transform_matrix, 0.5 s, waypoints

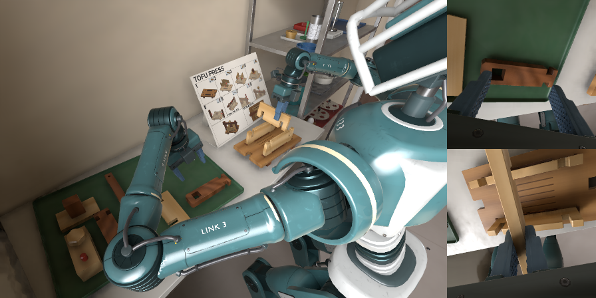R 405 -105 983, -1 18 -98, 8 -98 -18, 11. L 399 280 941, 2 -31 -95, 5 -95 31, 74. Base. Camera -54 525 1448, 59 -48 -64, -61 -79 3
right matrix: 0.997 0.080 -0.012 0.405 0.080 -0.980 0.182 -0.105 0.003 -0.183 -0.983 0.983; gripper: 0.011
left matrix: 0.998 0.053 0.022 0.399 0.058 -0.948 -0.313 0.280 0.004 0.314 -0.949 0.941; gripper: 0.074
base: 0.000 0.000 0.000

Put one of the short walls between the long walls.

right matrix: 0.997 0.080 0.003 0.405 0.080 -0.997 0.009 -0.162 0.004 -0.008 -1.000 0.968; gripper: 0.000
left matrix: 0.999 0.043 0.006 0.387 0.044 -0.995 -0.093 0.347 0.002 0.093 -0.996 0.901
